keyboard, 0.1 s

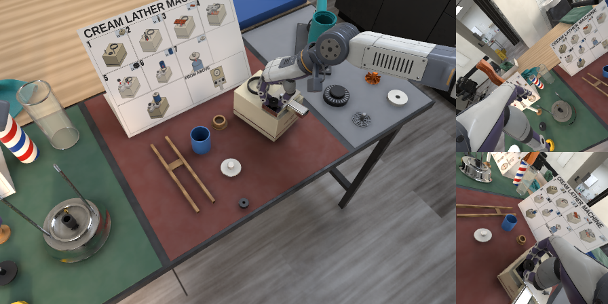R 117 659 578, 0 100 0, -94 0 35, 17, tips 15 31 124, 24 64 125, 6 62 125, -10 43 57, -22 41 52. L -310 385 202, 0 100 0, 54 0 -84, 96, tips 15 12 123, 21 -106 124, 4 -106 125, -13 -107 122, -28 -104 102. Camera 794, 0 84 54, 100 0 0

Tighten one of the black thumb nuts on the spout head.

R> e4 x15
